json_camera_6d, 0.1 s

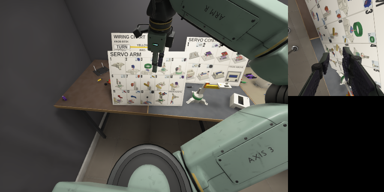R 51 -131 415, 3 49 87, 32 -83 45, 28. Base. Camera 480, 0 -67 -75
{"arm": {"position": [0.051, -0.131, 0.415], "rotation": [-0.947, -0.265, 0.181, 0.319, -0.833, 0.453], "gripper": 0.028}, "base": [0.000, 0.000, 0.000]}

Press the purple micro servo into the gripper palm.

{"arm": {"position": [-0.012, -0.134, 0.417], "rotation": [-0.932, -0.321, 0.167, 0.362, -0.812, 0.458], "gripper": 0.028}, "base": [0.000, 0.000, 0.000]}
